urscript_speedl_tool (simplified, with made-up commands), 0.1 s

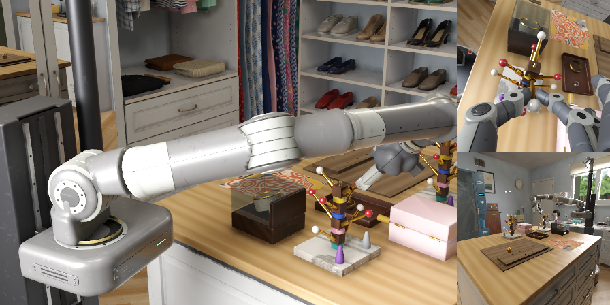R 322 587 1411, -39 73 57, 64 -24 73, 3, tips 0 -15 176, 30 95 176, 0 11 178, -30 95 176. Base. Camera 823, -1 34 94, 100 2 0

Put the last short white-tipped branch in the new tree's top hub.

speedl(in_tool([0.010, 0.000, 0.016, 0.00, 0.00, 0.00]), a=5)
rq_move(255)
set_thumb([0.000, 0.000, 0.000])
set_index([0.000, 0.000, 0.000])
set_middle([0.000, 0.000, 0.000])
set_ring([0.000, 0.000, 0.000])
set_base([0.000, 0.000, 0.00])
